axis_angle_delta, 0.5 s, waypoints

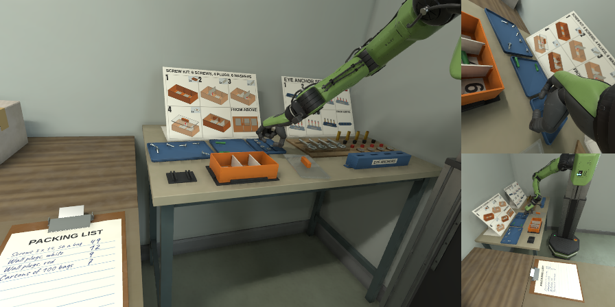R 285 -474 851, -8 -19 -98, 71 -70 7, 15, tips 17 26 107, 17 68 108, 7 44 74, -10 41 65. Base. Camera 608 359 1156, -20 -91 -37, -98 17 11

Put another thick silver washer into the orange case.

position: -5.0 -9.7 -1.6; rotation: -0.34 0.69 0.64 16.9; thumb: 0.0 0.0 0.0; index: 0.0 0.0 0.0; middle: 0.0 0.0 0.0; ring: 0.0 0.0 0.0
base: 0.0 0.0 0.0
